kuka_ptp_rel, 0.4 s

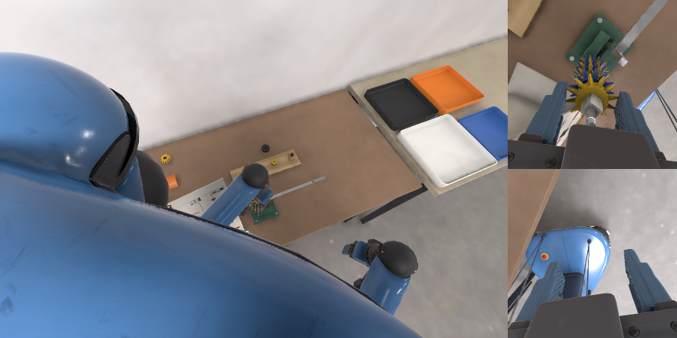R joints 0 -23 131 0 -100 -2, 315 -213 997, 13 1 -99, 5 -100 0, 70. L joints -13 -19 122 0 -98 3, 329 160 965, 9 -1 -100, -17 -98 0, 56. Torso joints 842. Base. Camera 84 32 1747, 39 23 -89, 51 -86 0

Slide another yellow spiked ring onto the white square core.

L: PTP_REL {A1 0.00, A2 -0.14, A3 -1.43, A4 0.00, A5 1.57, A6 0.01}
L: GRIP(49.7)
